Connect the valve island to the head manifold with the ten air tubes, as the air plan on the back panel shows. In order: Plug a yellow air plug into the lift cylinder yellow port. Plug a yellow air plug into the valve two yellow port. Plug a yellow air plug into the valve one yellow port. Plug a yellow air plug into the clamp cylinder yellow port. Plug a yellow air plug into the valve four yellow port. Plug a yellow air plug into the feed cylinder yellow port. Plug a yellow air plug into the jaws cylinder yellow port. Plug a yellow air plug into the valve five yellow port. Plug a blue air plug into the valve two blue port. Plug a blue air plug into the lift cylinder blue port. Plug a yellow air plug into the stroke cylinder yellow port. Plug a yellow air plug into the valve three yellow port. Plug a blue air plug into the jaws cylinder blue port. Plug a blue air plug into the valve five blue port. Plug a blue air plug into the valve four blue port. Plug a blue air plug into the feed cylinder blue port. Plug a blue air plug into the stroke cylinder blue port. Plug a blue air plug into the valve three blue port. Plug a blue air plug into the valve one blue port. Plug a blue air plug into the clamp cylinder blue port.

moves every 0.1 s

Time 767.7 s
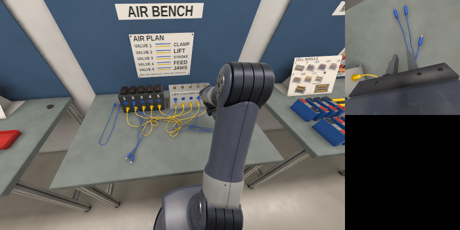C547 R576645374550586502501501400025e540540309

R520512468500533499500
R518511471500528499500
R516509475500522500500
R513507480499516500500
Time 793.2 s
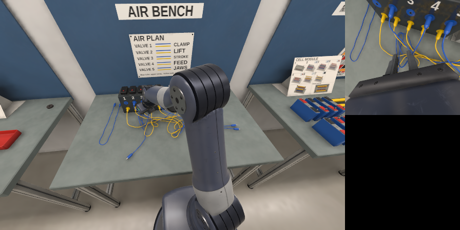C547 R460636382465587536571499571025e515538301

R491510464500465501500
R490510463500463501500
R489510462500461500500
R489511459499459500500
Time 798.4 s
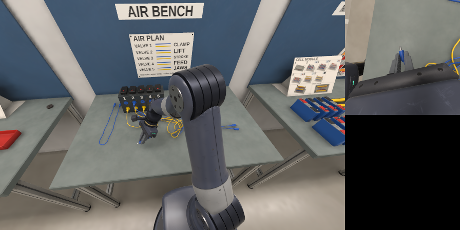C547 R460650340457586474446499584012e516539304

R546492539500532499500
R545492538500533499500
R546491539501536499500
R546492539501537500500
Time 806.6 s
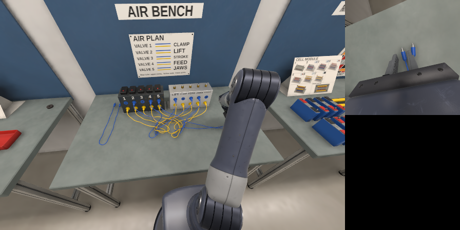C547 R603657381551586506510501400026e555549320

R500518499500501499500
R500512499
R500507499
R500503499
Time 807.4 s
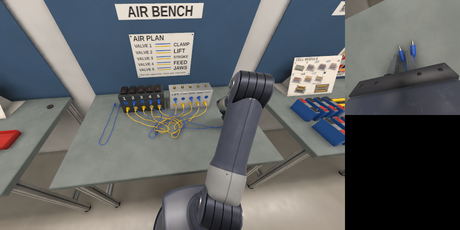C547 R603663380552585505509501400016e556552323

hold
hold
hold
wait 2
R500493500500499500500
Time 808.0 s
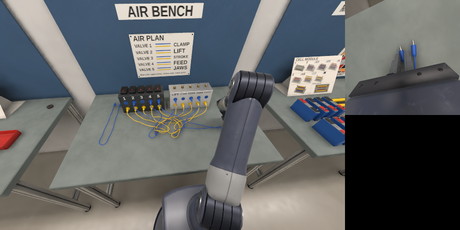C547 R603663381552585506509501400012e556552323

R499483501500497500500
R493469505500489500500
R486459510500480500500
R478454516500471500500
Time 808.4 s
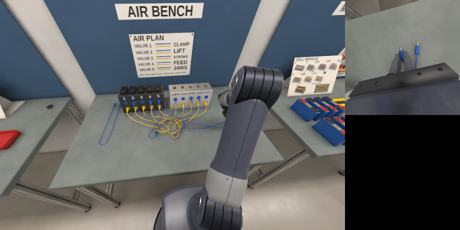C547 R599649384550585517531501405012e553546315

R472458520499465500500
R470465523500463500500
R469471524500462501500
R469479524500464501500
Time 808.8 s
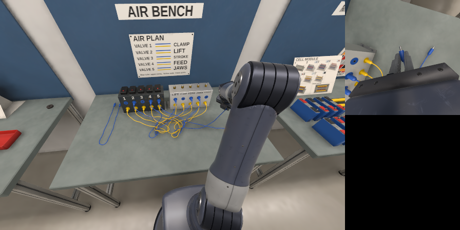C547 R586635394534585540576500435012e548538305

R468486525500465500500
R467495526500466500500
R466503527500467500500
R469509528500469500500
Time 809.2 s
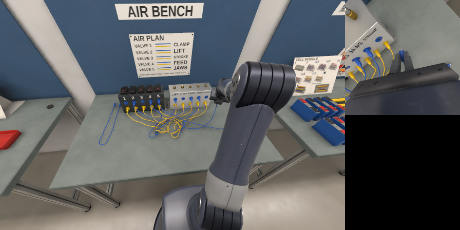C547 R573633404515585550596499473012e547539306

R472513529500472500500
R480513526500479501500
R487512522500485501500
R493510516500490500500
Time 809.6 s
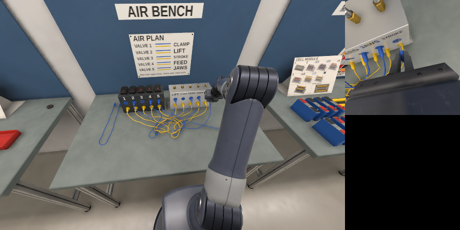C547 R564639416497586551600499507012e549545315

R497507511501494500500
R499503505
R500501502500499500500
hold
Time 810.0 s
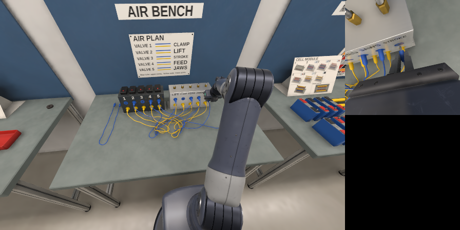C547 R563640419495585552599499511012e550548319

hold
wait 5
R500499501
R500498502
hold
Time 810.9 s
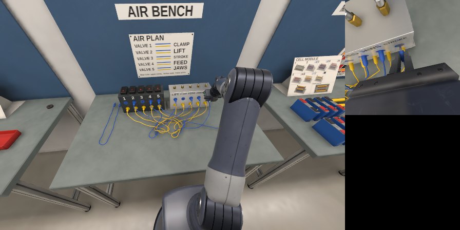C547 R563640419495586552599499511012e550548319

R500499501
R499499502
R499499504
R499500507
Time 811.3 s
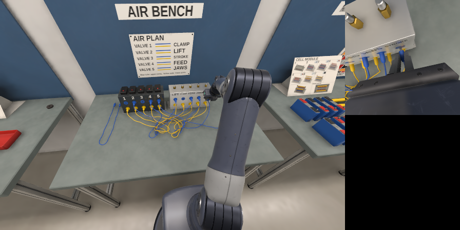C547 R563640421495586551599499511012e550548320

R500500509
R499500510
R499499510501500500500
R500499510
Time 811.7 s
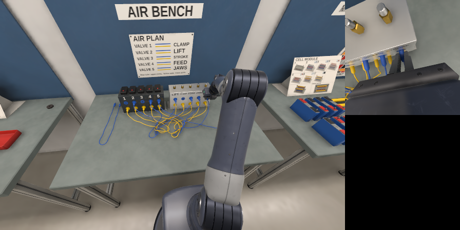C547 R563640424495586550599499512012e550550322

R500500508
hold
hold
R500499503
R501499500
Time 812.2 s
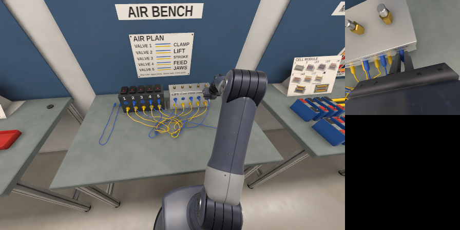C547 R563640424495586550599499512012e550550322

R501499499
hold
hold
R500499500500500500514
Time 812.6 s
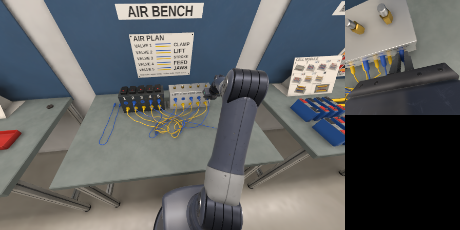C547 R563640423495586551599499512012e550550322

hold
hold
hold
R501496495
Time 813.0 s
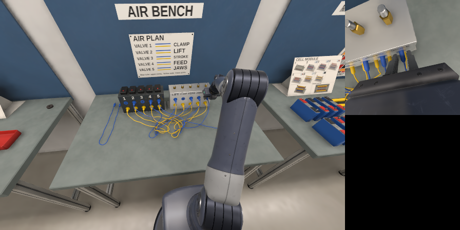C547 R563640423495586551599499512026e550550322

R501489491
R506481481501506500500
R515475468500517500500
R524477461500528500500
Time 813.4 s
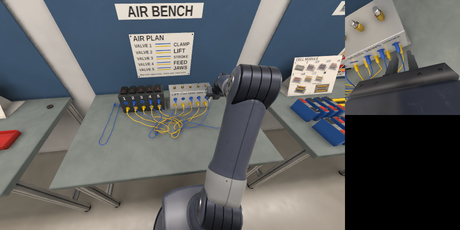C547 R566633415500585552600499500026e549543313

R529487462500534500500
R531497464499536500500
R531502467499537500500
R531507469500538500500
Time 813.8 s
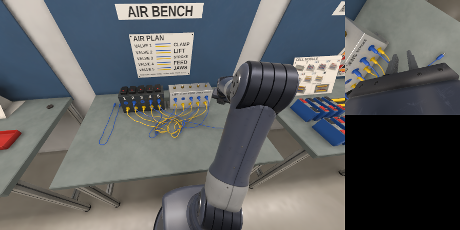C547 R580631399528586543583500445026e547538304

R530512470500539500500
R530517470499540500500
R530521469499542500500
R530524469499541500500
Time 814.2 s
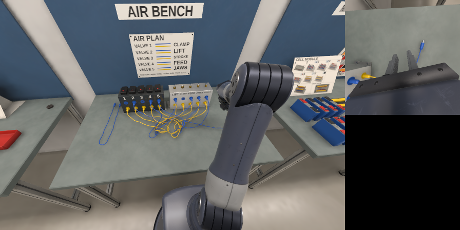C547 R591637387545586523544501410026e548539307

R529525471500536500500
R525524474500530499500
R521521478500524499500
R516516483500516500500
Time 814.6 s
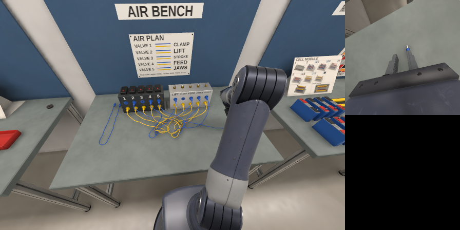C547 R602647376551586501500501400026e553545314

R512512487500510500500
R507507492500505500500
R503503496499503500500
R501501498
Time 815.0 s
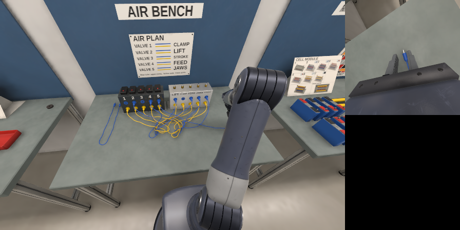C547 R606651373551586494489500401026e555547316

R501500499500500500500
hold
R500499499
hold
hold
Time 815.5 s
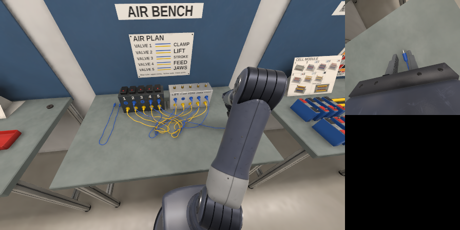C547 R606651373551586495489501401026e555547316

R498507499500499500500
R497515498500498500500
R497521498500498500500
R498522499500498500500
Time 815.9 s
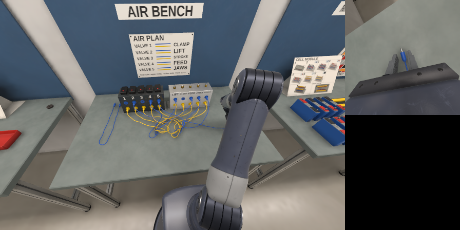C547 R605657372551586496491500400026e556548318

R499519499
R500512499
R500507499
hold
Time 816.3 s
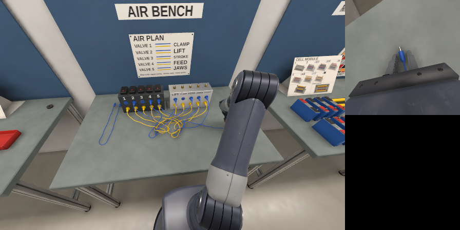C547 R605663372551586496492500400026e557551321

hold
R500500500
R500500500501500500474
hold
R500500500
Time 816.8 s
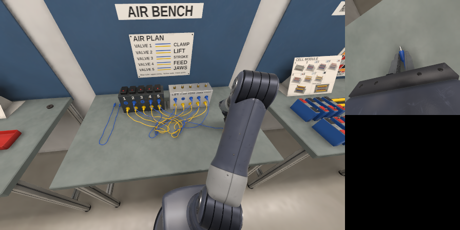C547 R605663372551586497492501400013e557551321

hold
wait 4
R500493500
R498484500500499500500
R489471501500496500500
